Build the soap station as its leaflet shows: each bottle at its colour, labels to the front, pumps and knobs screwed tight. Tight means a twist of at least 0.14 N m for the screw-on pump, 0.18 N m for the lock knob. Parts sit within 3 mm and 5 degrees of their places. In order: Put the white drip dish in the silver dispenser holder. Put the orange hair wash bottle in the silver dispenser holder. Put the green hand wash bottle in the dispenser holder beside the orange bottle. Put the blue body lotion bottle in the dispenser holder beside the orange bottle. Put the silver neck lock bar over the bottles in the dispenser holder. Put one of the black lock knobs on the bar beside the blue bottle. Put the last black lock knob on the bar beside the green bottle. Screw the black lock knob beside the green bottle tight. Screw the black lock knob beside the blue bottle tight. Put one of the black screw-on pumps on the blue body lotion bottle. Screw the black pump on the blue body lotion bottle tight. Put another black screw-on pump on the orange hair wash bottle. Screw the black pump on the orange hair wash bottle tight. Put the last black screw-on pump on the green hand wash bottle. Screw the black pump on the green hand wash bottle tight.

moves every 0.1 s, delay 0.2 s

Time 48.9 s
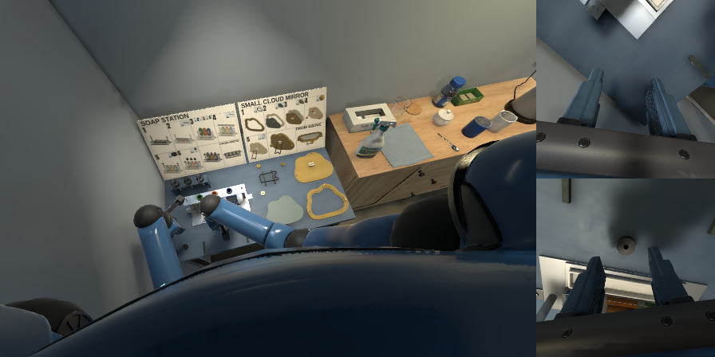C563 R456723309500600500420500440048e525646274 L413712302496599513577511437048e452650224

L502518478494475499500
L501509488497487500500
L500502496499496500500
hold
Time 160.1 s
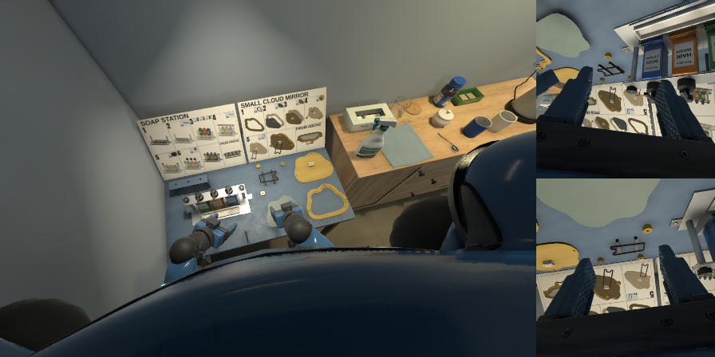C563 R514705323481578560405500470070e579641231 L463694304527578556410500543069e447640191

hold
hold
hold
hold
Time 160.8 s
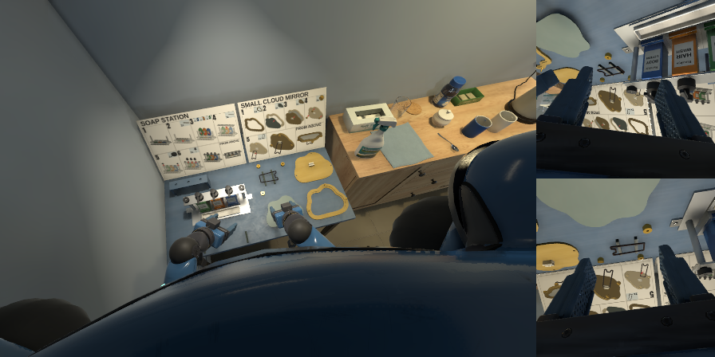C563 R514705323481578560405500470070e579641231 L463694304527578556410500543069e447640192

done
